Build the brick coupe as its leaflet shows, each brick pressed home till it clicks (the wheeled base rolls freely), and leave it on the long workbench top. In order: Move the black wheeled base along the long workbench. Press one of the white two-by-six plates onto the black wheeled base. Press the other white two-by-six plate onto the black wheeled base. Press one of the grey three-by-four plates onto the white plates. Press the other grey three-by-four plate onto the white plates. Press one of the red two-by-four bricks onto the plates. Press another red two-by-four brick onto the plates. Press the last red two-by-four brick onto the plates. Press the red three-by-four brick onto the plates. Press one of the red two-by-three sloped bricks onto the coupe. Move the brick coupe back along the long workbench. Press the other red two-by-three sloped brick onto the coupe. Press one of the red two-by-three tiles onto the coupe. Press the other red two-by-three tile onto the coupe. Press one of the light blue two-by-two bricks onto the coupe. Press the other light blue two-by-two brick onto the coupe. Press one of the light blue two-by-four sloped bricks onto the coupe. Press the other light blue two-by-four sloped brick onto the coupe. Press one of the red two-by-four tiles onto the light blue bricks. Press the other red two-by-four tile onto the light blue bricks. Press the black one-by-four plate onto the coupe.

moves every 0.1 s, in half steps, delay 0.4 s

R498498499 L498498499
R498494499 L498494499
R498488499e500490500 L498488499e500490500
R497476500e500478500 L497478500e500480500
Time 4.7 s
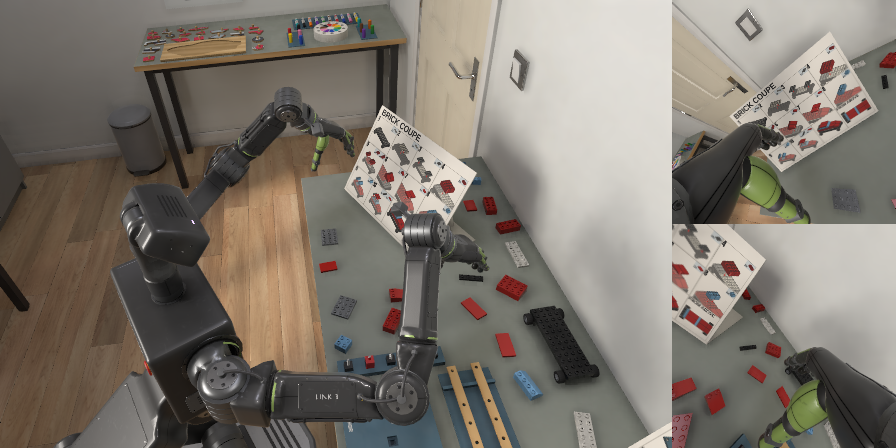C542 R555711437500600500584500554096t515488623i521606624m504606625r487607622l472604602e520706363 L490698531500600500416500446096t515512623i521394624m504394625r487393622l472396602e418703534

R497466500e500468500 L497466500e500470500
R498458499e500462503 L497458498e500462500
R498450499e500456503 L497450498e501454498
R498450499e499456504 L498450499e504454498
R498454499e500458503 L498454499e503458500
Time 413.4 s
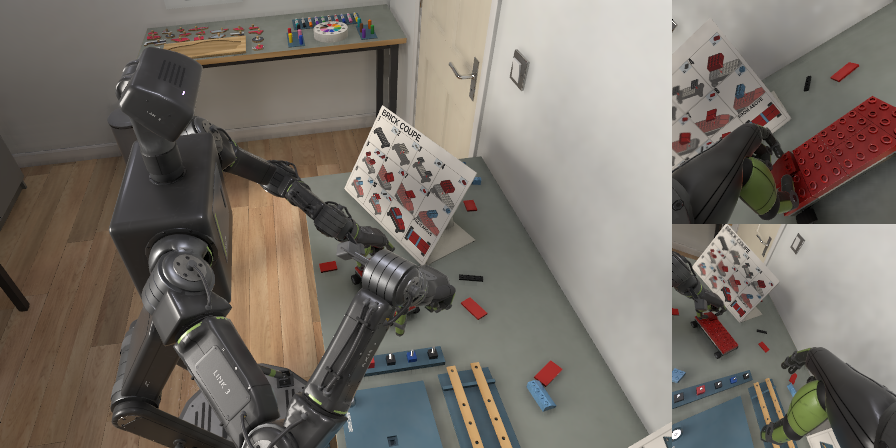C542 R529683391500600501567499574084t515497624i524596626m506597626r490540566l478539559e473679327 L516751483504600497412503453015t517474606i517432608m506455563r490457556l478459551e450717537

hold
L497496500
L497494500
L500496500500498500500
L501498498500496500500
L500500497
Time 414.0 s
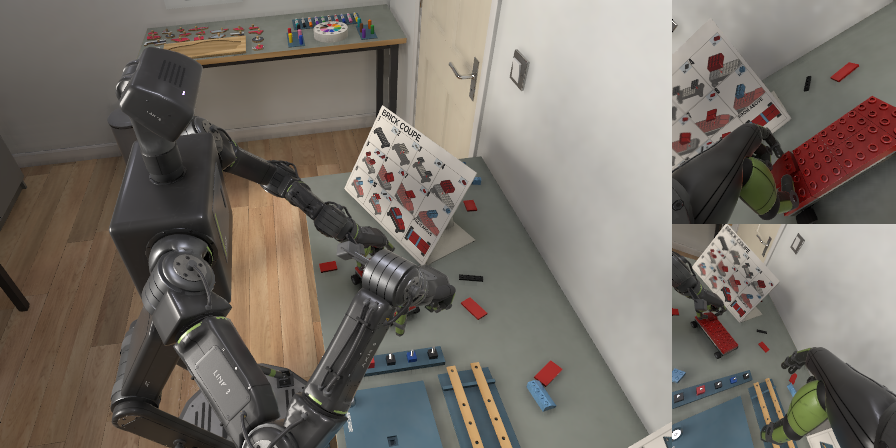C542 R529683391500600501567499574084t515497624i524596626m506597626r490540566l478539559e473679327 L516751483505600497412503453015t517474606i517432608m506455563r490457556l478459551e450717537

hold
L498500499
L498502499
L498502496
hold
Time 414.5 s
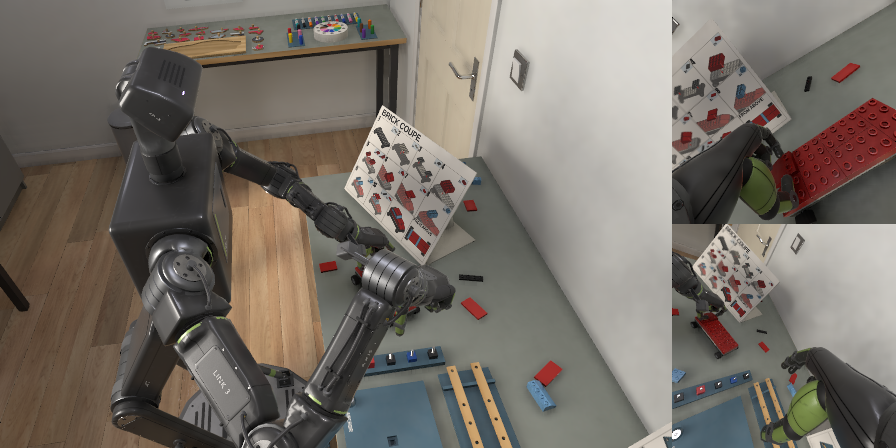C542 R529683391500600501567499574084t515497624i524596626m506597626r490540566l478539559e473679327 L516751482505600497412503452015t517474606i517432608m506455563r490457556l478459551e451717535

L497498500
hold
hold
hold
hold
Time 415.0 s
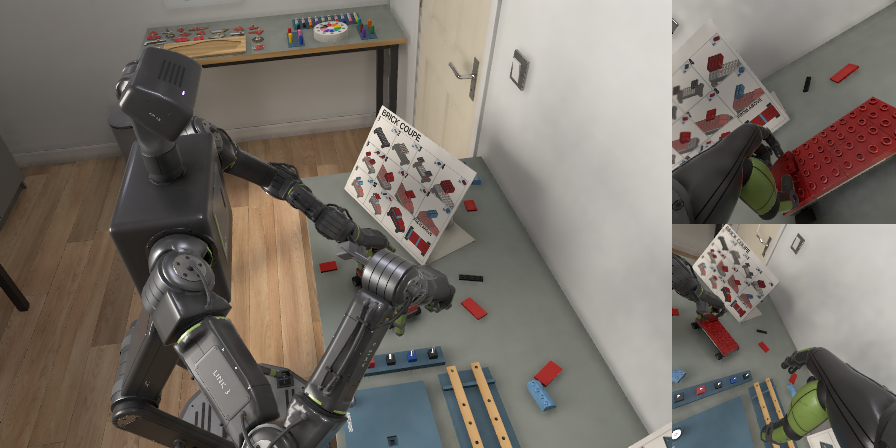C542 R529683391500600501567499574084t515497624i524596626m506597626r490540566l478539559e473679327 L516751481505600497412503452015t517474606i517432608m506455563r490457556l478459551e451717535

hold
L497498500
L497496500
L498496499
L501496498498498499500
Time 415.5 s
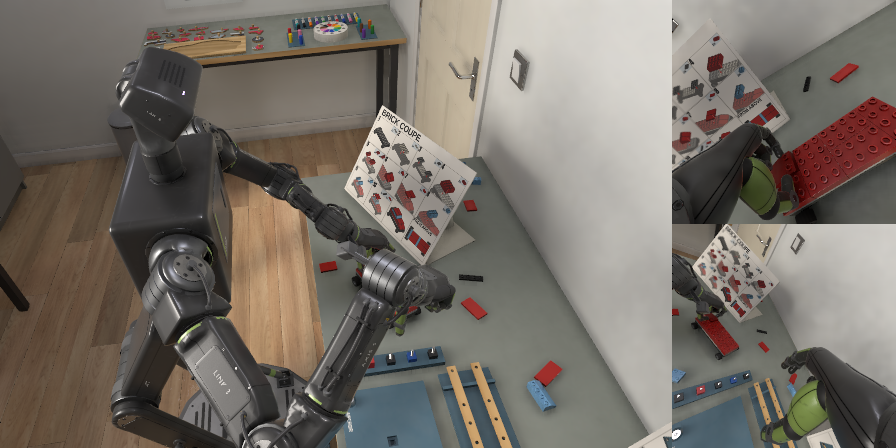C542 R529683391500600501567499574084t515497624i524596626m506597626r490540566l478539559e473679327 L516751481505600497412503452015t517474606i517432608m506455563r490457556l478459551e451717535

L501498498
L498500499500498500500
L498500499
L498500499
L497500498
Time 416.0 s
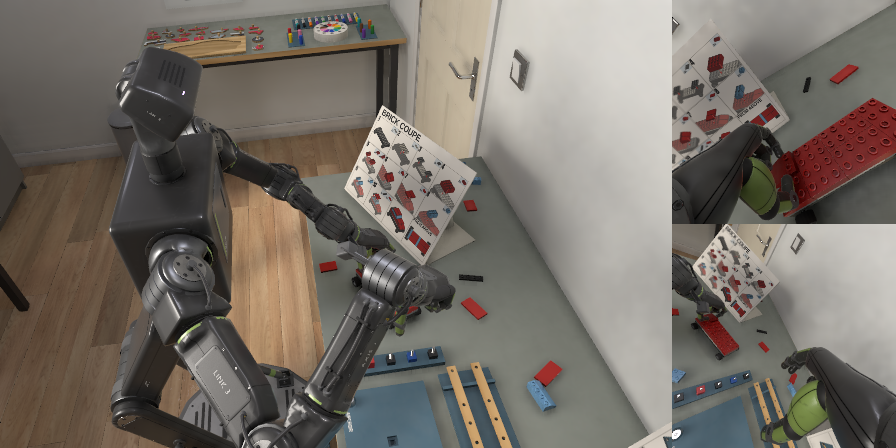C542 R529683391500600501567499574084t515497624i524596626m506597626r490540566l478539559e473679327 L516751481505600497413503451015t517474606i517432608m506455563r490457556l478459551e451717534

L497500498
L498502499t502491497
L497498500
hold
hold
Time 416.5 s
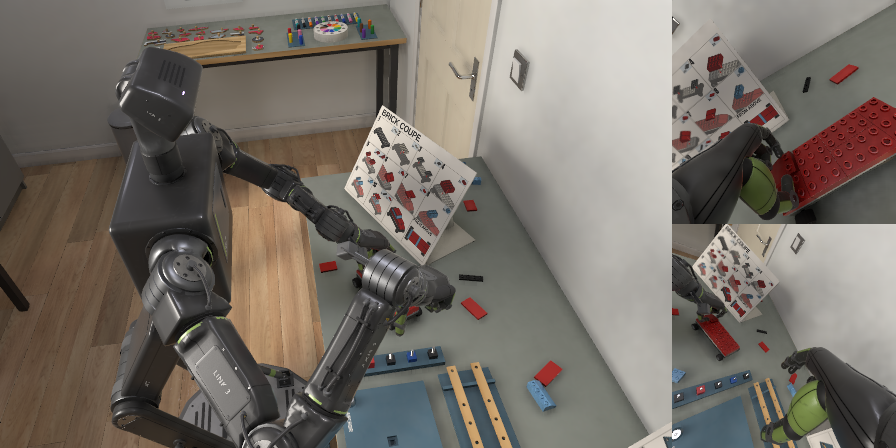C542 R529683391500600501567500574084t515497624i524596626m506597626r490540566l478539559e473679327 L516751480505600497413503450015t517474606i517432608m506455563r490457556l478459551e451718533

hold
hold
hold
hold
L497496500
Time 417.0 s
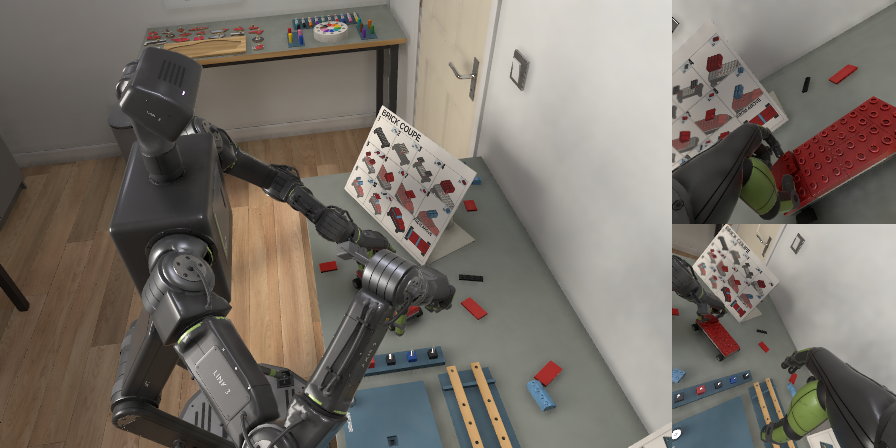C542 R529683391500600501567499574084t515497624i524596626m506597626r490540566l478539559e473679327 L516751480505600497413503451015t518474607i518432608m506455563r490457556l478459551e452718533

L497494500
L500494500
L501496498
L500500497
L500500497
L498500499
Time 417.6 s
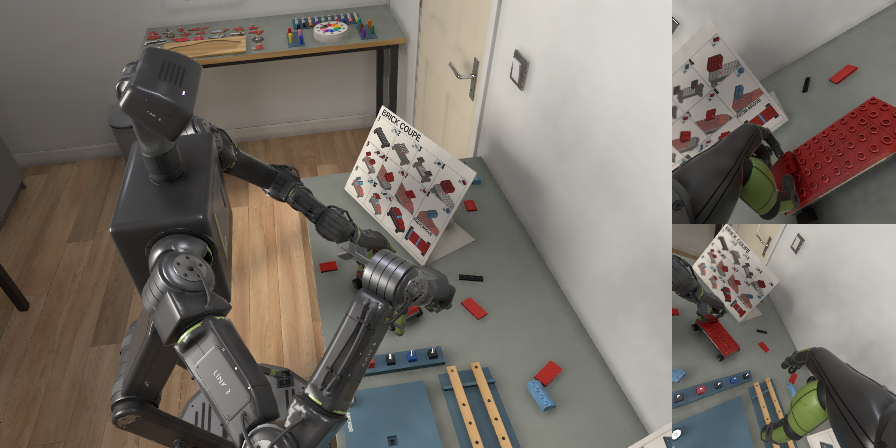C542 R529683391500600501567499574084t515497624i524596626m506597626r490540566l478539559e473679327 L516751480505600497413503451015t518474607i518432608m506455563r490457556l478459551e452718533

L498502499
L498502499
L498502499
hold
L499498502
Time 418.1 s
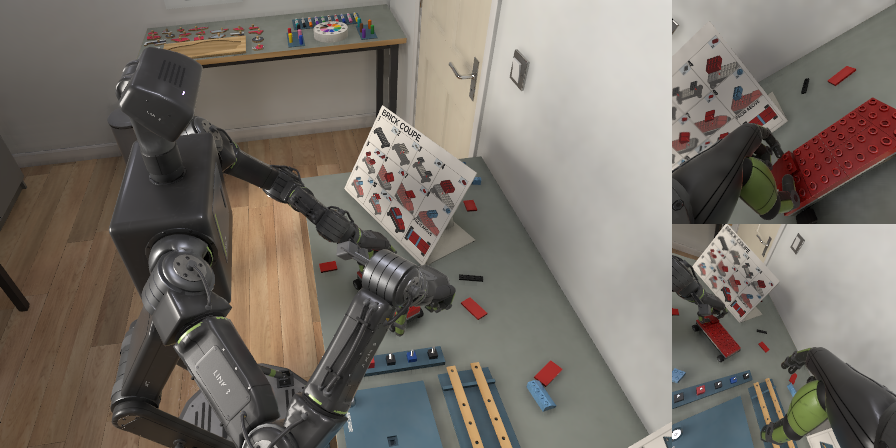C542 R529683391500600501567499574084t515497624i524596626m506597626r490540566l478539559e473679327 L517751479505600497413503451015t518474607i518433608m506455563r490457556l478459551e452718532

hold
hold
hold
hold
hold
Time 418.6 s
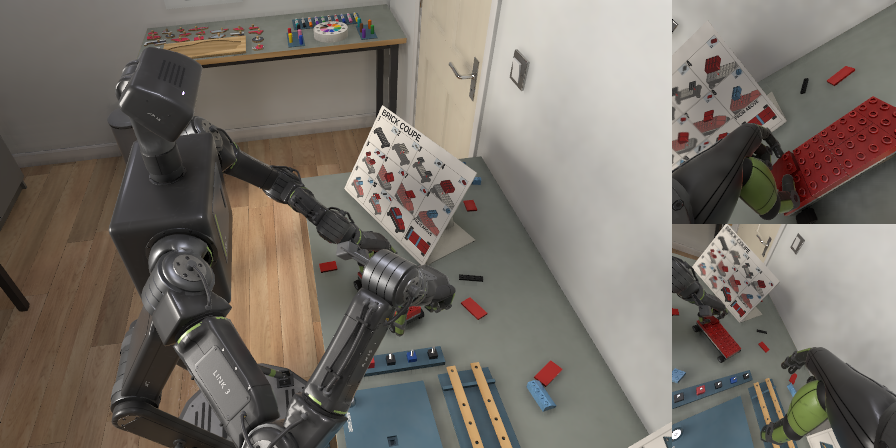C542 R529683391500600501567499574084t515497624i524596626m506597626r490540566l478539559e473679327 L517751478505600497413502451015t518474607i518432608m506455563r490457556l478459551e452718532

L496480502
L496462505
L493458522
L485468546502500501500
L478494569t499491496
L473520582503500502500
